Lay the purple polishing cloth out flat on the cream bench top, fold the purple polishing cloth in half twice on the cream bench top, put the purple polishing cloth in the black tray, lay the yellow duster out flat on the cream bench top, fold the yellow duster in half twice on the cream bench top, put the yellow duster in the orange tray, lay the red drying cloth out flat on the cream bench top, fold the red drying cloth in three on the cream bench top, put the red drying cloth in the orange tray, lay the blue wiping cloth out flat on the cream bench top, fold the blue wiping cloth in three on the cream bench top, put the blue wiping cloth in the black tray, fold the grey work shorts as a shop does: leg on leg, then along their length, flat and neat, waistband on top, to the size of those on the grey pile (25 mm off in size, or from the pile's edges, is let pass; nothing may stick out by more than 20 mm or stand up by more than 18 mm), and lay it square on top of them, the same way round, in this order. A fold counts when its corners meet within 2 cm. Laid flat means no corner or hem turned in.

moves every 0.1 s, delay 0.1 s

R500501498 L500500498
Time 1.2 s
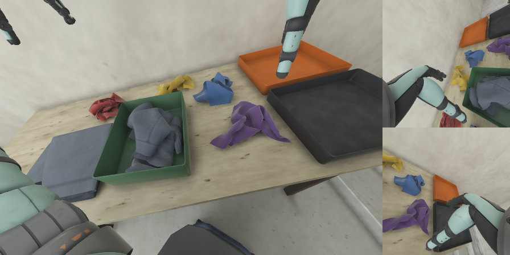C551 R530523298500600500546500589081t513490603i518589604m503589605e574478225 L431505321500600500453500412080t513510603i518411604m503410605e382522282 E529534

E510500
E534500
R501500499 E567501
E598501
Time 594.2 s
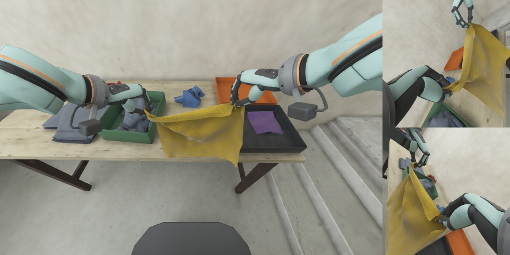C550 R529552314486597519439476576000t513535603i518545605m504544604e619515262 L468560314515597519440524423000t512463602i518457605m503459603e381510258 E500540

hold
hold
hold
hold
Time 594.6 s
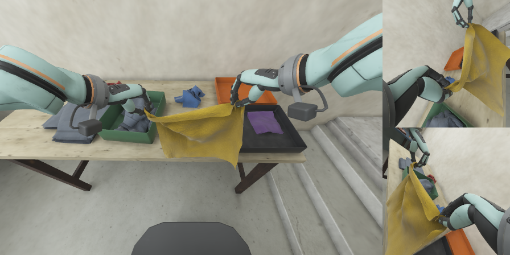C550 R529552314486597519439476576000t513535603i518545605m504544604e619515262 L468560314515597519440524423000t512463602i518457605m503459603e381510258 E500540

hold
hold
hold
hold
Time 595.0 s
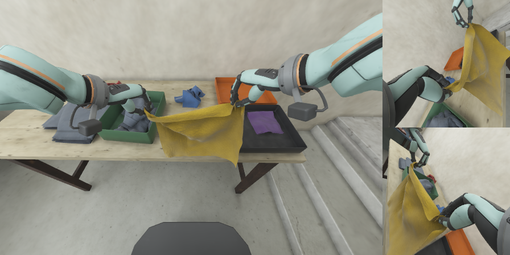C550 R529552314486597519439476576000t513535603i518545605m504544604e619515262 L468560314515597519440524423000t512463602i518457605m503459603e381510258 E500540

hold
hold
hold
L500501499
R500504498 L500505498
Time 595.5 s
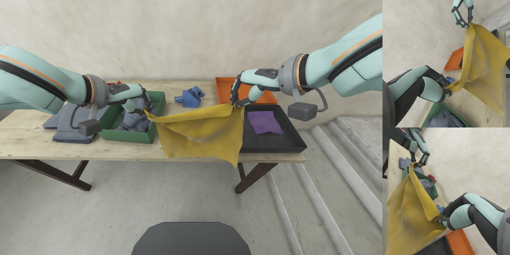C550 R529552314486597519439476576000t513535603i518545605m504544604e619515262 L468560314515597519440524423000t512463602i518457605m503459603e381510258 E500540

R499509498499501500500 L500509498500499500500e502498502
R499513498 L500514499499499501500
R500517498499501499500 L501517499498499501500
R501519498498502499500 L501518498498498501500
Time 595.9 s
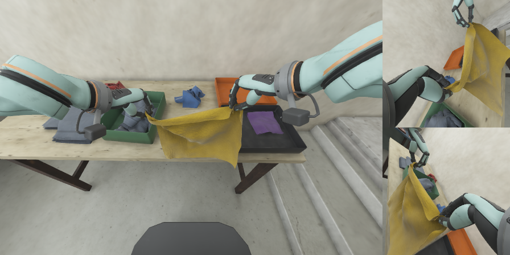C550 R529555314486597518440477577000t513535603i518545605m504544604e619515263 L468564314514597519441523423000t512463602i518457605m503459603e382511259 E500540

R500519498498502499500 L500518498
R500518498499501499500 L500518497499499501500
R499518498499501499500 L500518497499499501500
R499518498498501499500 L500518497499498501500
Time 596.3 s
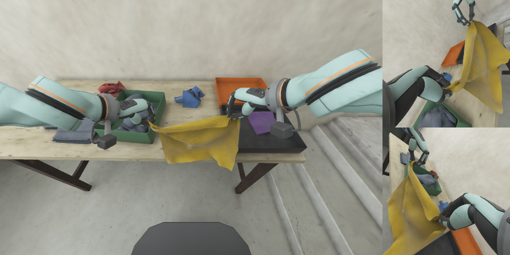C550 R529563313488598516441480578000t513535603i518545605m504544604e619518265 L468571313512598517442521421000t512463602i518457605m503459603e383513263 E500540

R499518499498501499500 L500518499498498501500
R500517506499501499500 L500516504499499502500
R501515513499501499500 L499514509500499502500
R501514517 L500513513500498502500
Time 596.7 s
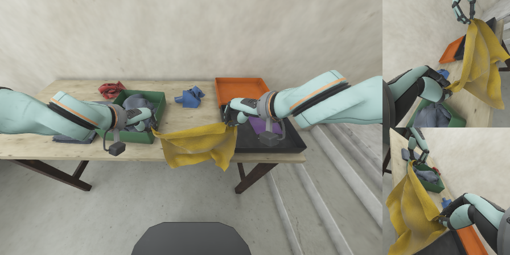C550 R529571314490599514442483580000t513535603i518545605m504544604e617521269 L468579314510598515444518419000t512463602i518457605m503459603e384515267 E500540

R500514518 L500512516500498502500
R500513520500500499500 L501512516501498502500
R500513520499500499500e492503511 L501512516501498503500e511501514
R500513520 L501512516501498503500
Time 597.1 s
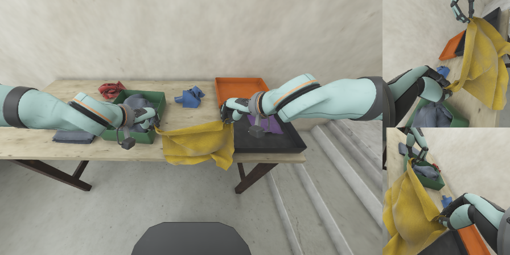C550 R529577323491599513442485580000t513535603i518545605m504544604e615524274 L468584321506599515446516418000t512463602i518457605m503459603e387517273 E500540

R500513520 L500512516500498502500
R500513520500500499500 L500512517500498502500
R499513520499500499500 L501513517501498502500
R499514521 L501512517501498503500
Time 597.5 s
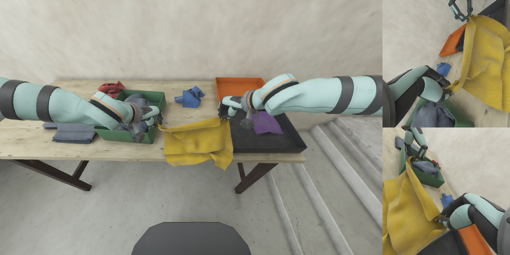C550 R529583332492599511442486580000t513535603i518545605m504544604e612526279 L468590329502599515447514416000t512463602i518457605m503459603e392519279 E500540

R499514522500501500500 L501511516500498503500
R499514521500501499500 L500511516500498502500
R499515520499500499500 L500511517501498502500
R499514520499500499500 L500512518501498503500
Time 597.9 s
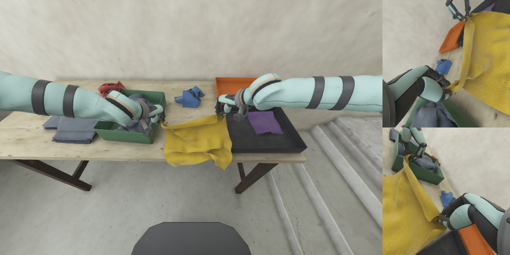C550 R528589342493599509443488581000t513535603i518545605m504544604e608530284 L468595337498599515449512415000t512462602i518457605m503459603e396521284 E500540

R500514520 L500513518500498503500e513503511
R501515521500500499500e488507511 L500512518500498502500
R501515522 L501512518501498503500
R500513520500500499500 L501512517501498503500
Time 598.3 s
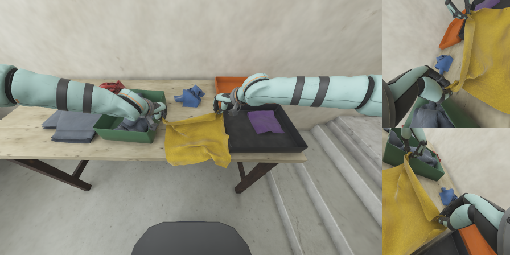C550 R528595351494600507442491581000t513535603i518545605m504544604e603533289 L468600345493599515452510413000t512462602i518457605m503459603e401523288 E500540

R499516518499500499500 L500513516500498502500
R499515517 L500512515500498502500
R501514515499500499500 L500511514500499502500
R501513514 L500510513500499502500
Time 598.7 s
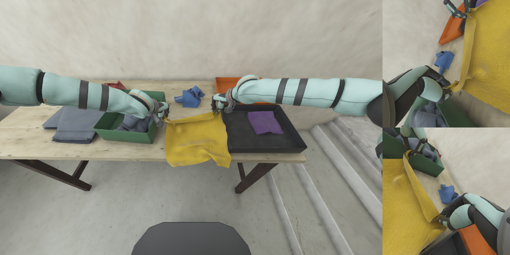C550 R528602360495600506442493581000t513535603i518545605m504544604e598538293 L468605353489598514454508412000t512462602i518457605m503459603e407527293 E500540

R500513514 L499510512500498502500
R500514514500501499500 L500511512500498502500
R500515515499501499500 L501511513500499502500
R500514514499500499500 L500510514500499502500
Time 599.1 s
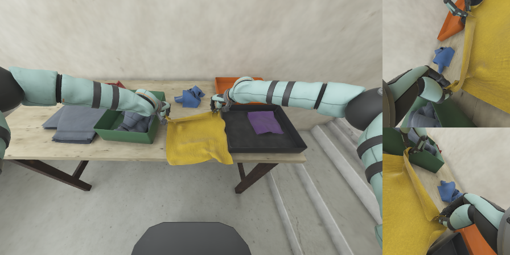C550 R528607367497600504442495581000t513535603i518545605m504545604e593543296 L468610359486598513456506411000t512462602i518457605m503459603e412530296 E500540

R500514513 L500510513500498502500
R499512513500500499500 L500509511
R499511511499500499500 L500508510500499501500
R500508509 L500506509499499501500e512503504
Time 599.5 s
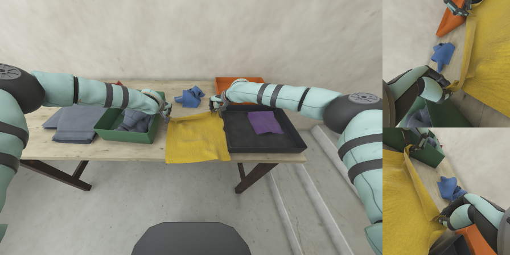C550 R528613374498600502442497581000t513535603i518545605m504545604e587549299 L468614365483598512457504410000t512462602i518456605m503459603e416533298 E500540

R500507508500500499500 L500505508
R500507508499500499500 L500505506499500501500
R500508507499501499500 L500507505
R500507505 L500505505
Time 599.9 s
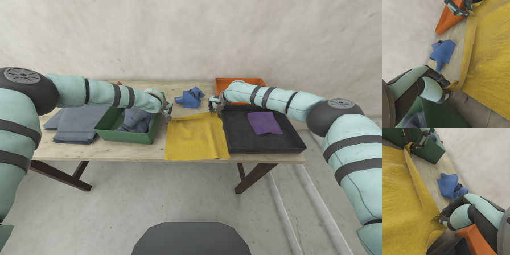C550 R528617378499600500442499581000t513535603i518545605m504545604e581554301 L468617369481598510458501409000t512462602i518456605m503459603e420536300 E500540

R500505503500500499500 L499503504500500500500
R500502501 L500502501
hold
hold
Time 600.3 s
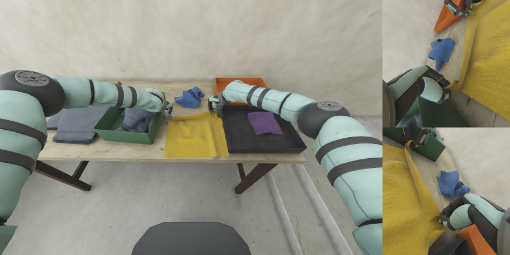C550 R528620380500600499442501581000t513535603i518545605m504545604e578556301 L468619371481598509458501409000t512462602i518456605m503459603e422537301 E500540

hold
hold
R500500499
hold
R500499499
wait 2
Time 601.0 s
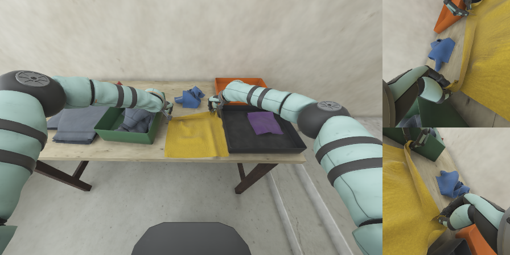C550 R528619380500600500442500581000t513535603i518545605m504545604e578556301 L468619371481598510458501409000t512462602i518456605m503459603e422537301 E500540

hold
R499502501 L499502501
R498504502 L499504502
R497505502 L499505503
R497505503 L498505504
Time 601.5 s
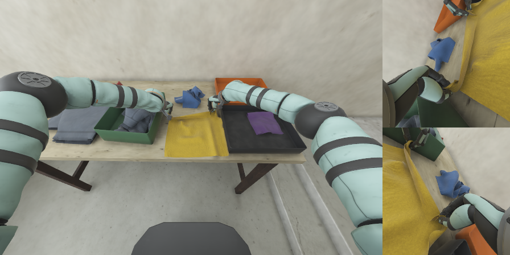C550 R528620381500600500442501581000t513535603i518545605m504544604e577557302 L468620372481598510458501409000t512462602i518456605m503459603e422538301 E500540

R497505502 L498505503
R498504502 L499504503
R499503501 L500503501
hold
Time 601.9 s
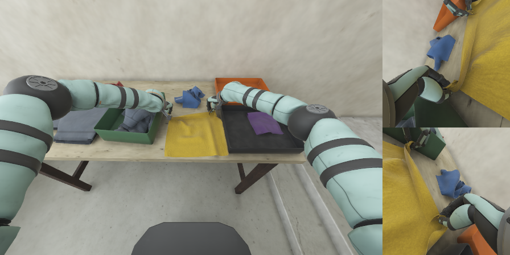C550 R527622383500600500442501581000t513535603i518545605m504544604e574559302 L467622374481598509458501409000t512462602i518456605m503459603e423540302 E500540

hold
hold
hold
R500500500 L499500500i499506497
Rt501503498i500497498m500503500 Lt502500500i499500499m500495502
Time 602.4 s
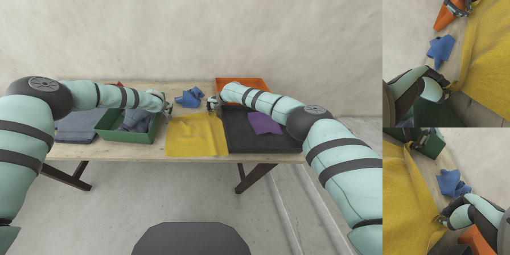C550 R527622383500600500442500581000t513535603i518545605m504544604e573559302 L467622374481598510458501409000t512462602i518456605m503459603e423541302 E500540

R500500500t500490501i500509500m500512501 L500500500t501513502i500489500m500485502
R500500501t500481501i500517500m500516501 L500500501t501521503i500482501m500482502
R500500501t500481502i500517501m500515501 L500500501t501521502i500482501m500482501
R500500501i500510500 L500500501i500489500
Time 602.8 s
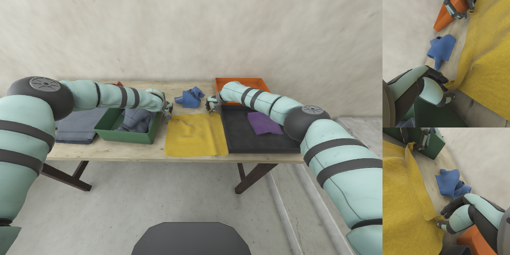C550 R527622384500600500442500581021t513523604i518557605m504557605e572560302 L467622375481598510458501409021t513476604i518443605m503443605e424541302 E500540

R500500501t500495500 L500501501t500505500i500497500m500496500
L500501501
R500500500
hold
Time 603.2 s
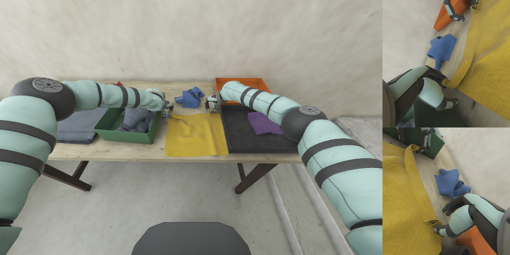C550 R527622385500600500442501581035t513516604i518563605m504563605e571560302 L467622376481598510458501409035t513485604i518437605m503436605e424541302 E500540

hold
hold
R501498501 L500498501
R501495503 L501495505
R499492505 L501492509
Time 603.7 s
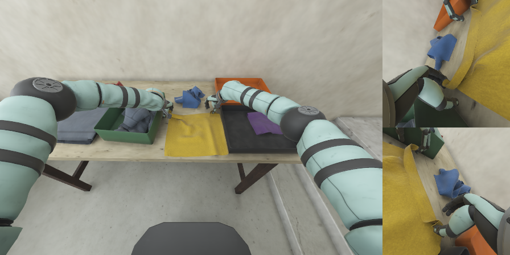C550 R527622386500600500442500581035t513516604i518563605m504563605e570560302 L467621377481598510458501409035t513485604i518437605m503437605e425541302 E500540

R499490507 L500489511
R499487505501500501500 L501486508501500499500
R498485501503500502500 L502485503502500498500
R499483497504500502500 L503483500502500497500e498489499
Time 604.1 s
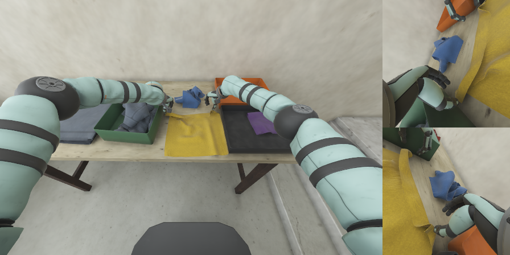C550 R527617388500600500442500581035t513516604i518563605m504563605e566559303 L468617381482598510458501409035t513485604i518437605m503437605e426541302 E500540

R498482494503500502500 L504482498502501497500
R498483494503500502500e515486499 L504483497503501497500
R498483495504500503500 L503483497503500496500
R498484495504500503500 L503482496502500496500
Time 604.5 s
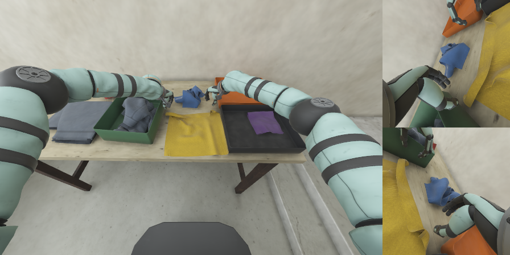C550 R525609387497600505442494581035t513516604i518563605m504563605e574553303 L469608381486598514457507410035t513485604i518437605m503437605e424535301 E500540

R499484496503500503500 L503483496502500496500
R499487496502500502500 L502487497502501497500
R499491497502500501500 L501491498502501498500
R499495498 L500496498501500499500
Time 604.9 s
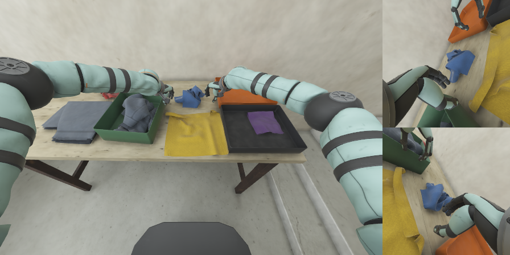C550 R525602386493599510442487581035t513516604i518563605m504563605e579549302 L470601380492598517457512410035t513485604i518437605m503437605e421531300 E500540

hold
L500501499
hold
R500501498t500497500i500503500m500502500 L500500498t500502500i500498500m500498500
R500500492t500492500i500508500m500508500 L501500492500500499500t500508500i500492500m500493500
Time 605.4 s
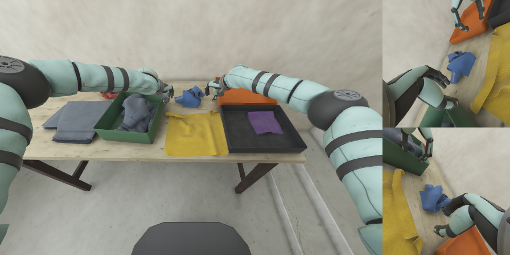C550 R525601386493599511443486581035t513516604i518563605m504563605e580548301 L471600380493598518458513410035t513485604i518437605m503437605e420531299 E500540

R500498484501501501500t500487500i500513500m500513500 L501500485500501498500t500513500i500487500m500487500
R500496475501502501500t500483500i500516500m500516500 L502498477500502497500t500516500i500484500m500484500
R500496468501503501500t500485500i500514500m500514500e520478491 L502497471500501496500t500515500i500486500m500485500e483492492
R500497466501503501500 L502498468500501496500
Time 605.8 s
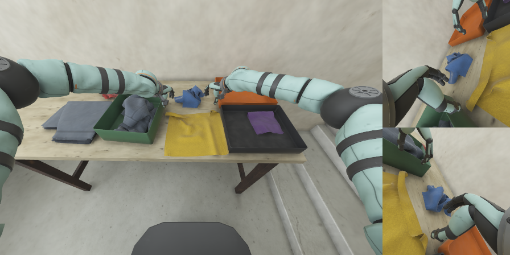C550 R524600380492599513444485582061t513503605i518577606m504576606e586544299 L471599374496598518457514411060t513497605i518424606m503424606e416529297 E500540

R501497465501503501500 L502499468500502496500
R501498465501503501500 L501500469500502496500
R501499466501503501500 L501499470500502496500
R501498466500503501500 L503498470500502496500
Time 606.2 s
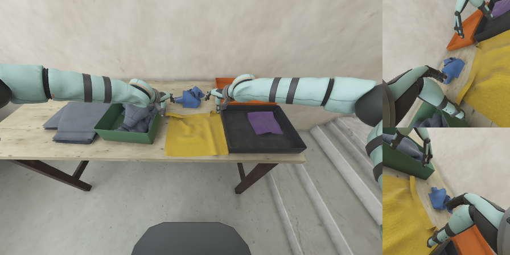C550 R525598366491598516448482584079t513493604i518585605m503585606e595538294 L472599361502598519456518412079t513506604i518415606m503415605e406528293 E500540

R500498465500503501500 L503498469500502496500
R501502465502503501500 L502500470501502496500e486501491
R502506467503503501500 L500504470502501497500
R504510468504504502500 L499510471503500497500
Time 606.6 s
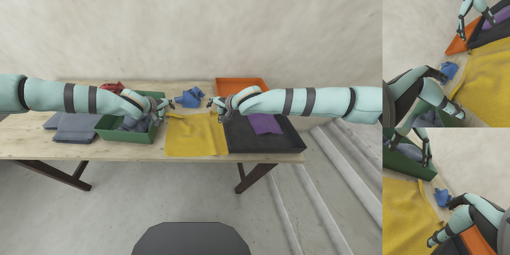C550 R525598351490598519453479586079t513493604i518585605m504585606e604539289 L474597348509598520455522414079t513506604i518415606m503415605e399529289 E500540

R505513469506505503500e514516489 L498514472505500496500
R506516469507505503500 L497515471506500496500
R507517469507504503500 L497515471507500496500
R507517469507504503500 L498516471507500496500
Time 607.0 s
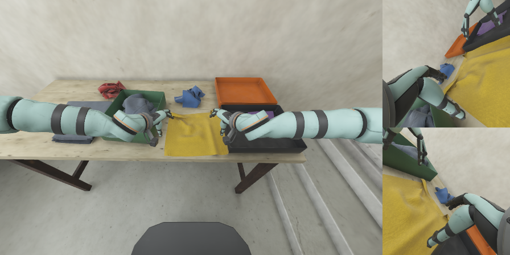C550 R527602337488595528460469586079t513493604i518585605m504585606e611547284 L473602336514595527456531416079t513506604i518415606m503415605e391537284 E500540

R507516469507505503500 L498517472507499497500
R507516470507505503500e508525488 L498517472507499497500
R507517471507505503500 L498518473507500496500e493526491
R505518475508505503500 L497518477508500496500
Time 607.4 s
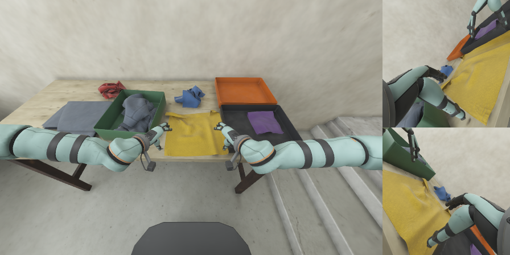C550 R531609324485591539468458585079t513493604i518585605m504585606e615558278 L472608324518591538459542419079t513506604i518415606m503415605e386550280 E500540

R504518480510505502500 L497519481509499496500
R505520485511505502500 L496520484510499495500
R505521488511504503500 L496520486510499495500
R505521488511504503500e498527486 L496520486510498495500e498528487
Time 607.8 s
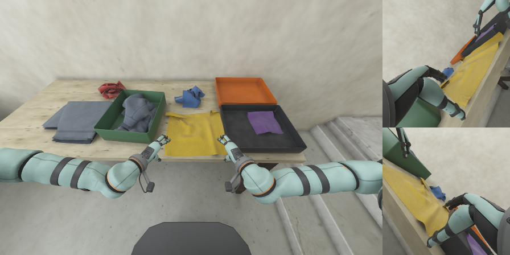C550 R533616316485583553477445580079t513493604i518585605m504585606e617572272 L471616316524583550463555425079t513506604i518415606m503415605e383563275 E500540

R505520488511504503500 L495520487511498495500
R503519492510504503500 L497519492510499495500
R502519497509503502500 L499519498509500496500
R501517503509503501500 L501518503508500496500e507517499
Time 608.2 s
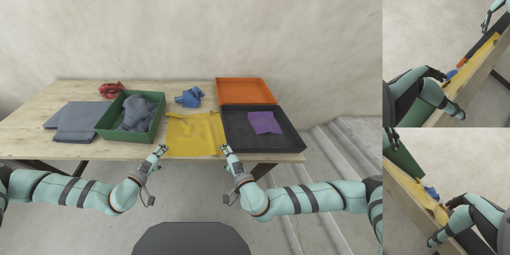C550 R535625312485573567484432571079t513493604i518585605m504585606e615584266 L469624311528572563469569434079t513506604i518415606m503415605e383575269 E500540

R500516506507503501500 L502517506506500497500
R500514507504502501500 L503514507504500498500
R500510507502500501500e494503504 L503510506502500499500
R500507505501500500500 L502507504
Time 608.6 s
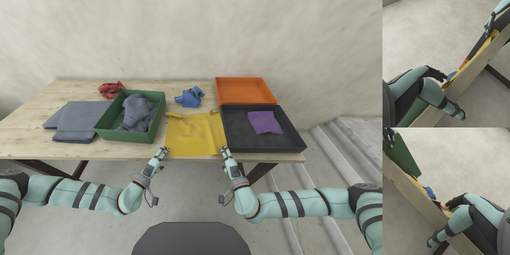C550 R535631315486565574488424564079t513493604i518585605m504585606e612591263 L470631314532565569473576441079t513506604i518415606m503415605e386582269 E500540

R500505504 L501504503
hold
L500501500
R500501499
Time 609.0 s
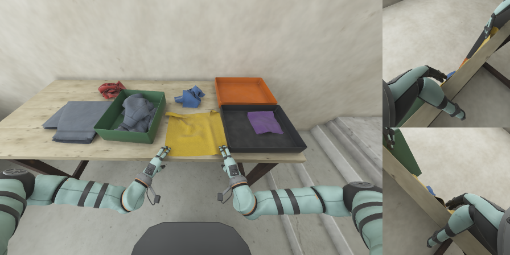C550 R535633317486565575488424564079t513493604i518585605m504585606e611591265 L471633315532564570473577442079t513506604i518415606m503415605e388583269 E500540

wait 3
R500502499 L500502499
R500504499 L500504499
R499504499 L500505499
R499503499 L500505499
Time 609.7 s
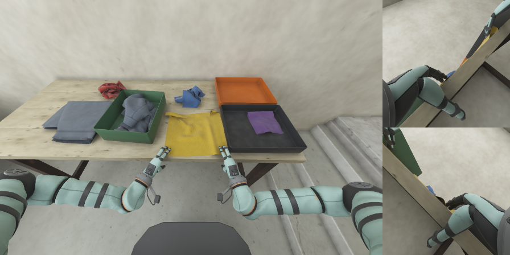C550 R535634317486565575488424564079t513493604i518585605m504585606e611591265 L471633315532564570473577442079t513506604i518415606m503415605e388584269 E500540

hold
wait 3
R500501499 Li499500500
L500502499
R500502499
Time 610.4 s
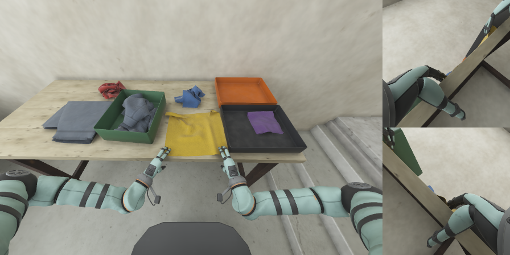C550 R535634317486565575488424564079t513493604i518585605m504585606e610592264 L471634315532564570473577442079t513506604i518415605m503415605e388585269 E500540

hold
Li500501500
hold
hold
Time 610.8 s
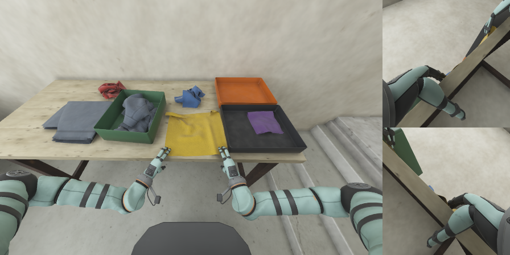C550 R535635317486565575488424564079t513493604i518585605m504585606e610592264 L471635315532564570473577442080t513506604i517414605m503414605e388585269 E500540

Rm500500499 Li500502500m501501500
hold
R500501499 L500501499
R499501497 L499501497i501502501m500501500
R498501495m500500501 L498501495
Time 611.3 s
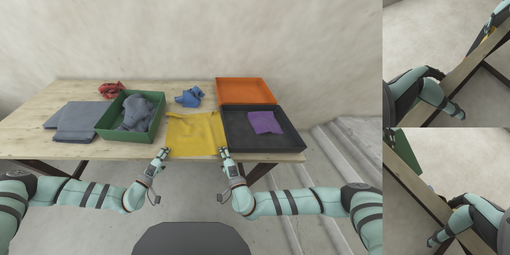C550 R535635317486565575488424564079t513493604i518585605m504585605e610592264 L471635315532564570473577442079t513506604i517414605m504414605e388585269 E500540

R497501493 L496501494m500502500
R497502492 L496502493
R497502492 L496502493
R496502492 L496501492i499503501
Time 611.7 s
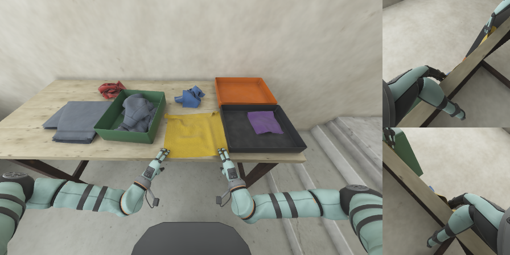C550 R534635314486565575488424564080t513493604i518585605m503586606e610594263 L470635313532564570473577442079t513506605i518414605m504415605e387585268 E500540

R496502491m500499500 L496501492m499502500
R497501491 L496502493
R497501492m500498500 L496502493
R496501492 L496501492
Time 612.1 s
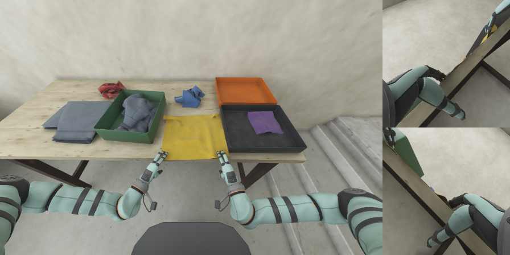C550 R532635311486565575488424564080t513493604i518586605m503587605e609596262 L468635310532564570473577442079t513506605i518414605m503415605e385584266 E500540

R496501492m500497500 L495502492
R497502493i500498501 L496502493i500503500
R498502494 L498501495i500504500
R499501496m500497500 L499501497m501502501
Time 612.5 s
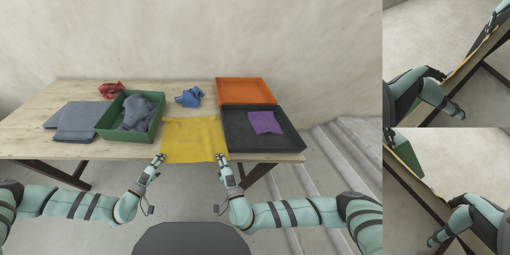C550 R531635307486565575488424563080t513494604i518586605m503586605e609598260 L466635307532564570473577442079t513506605i518414605m503415605e384584263 E500540

Ri499497500 L499502498
Li500503501
hold
hold
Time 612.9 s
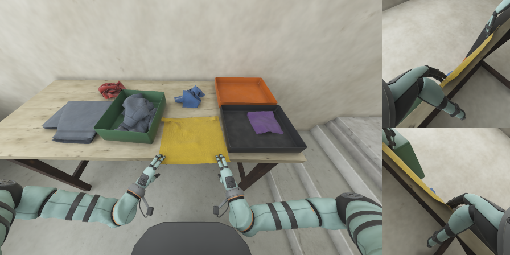C550 R530635307486565575488424564079t513494604i517585605m503586605e609598260 L466635306532564570473577442079t513506605i518415605m504415606e383584263 E500540

Ri500498501 L500501500500500500500
Lm500502500
Ri501498501m500497501
R500502499500501500500 L500502499
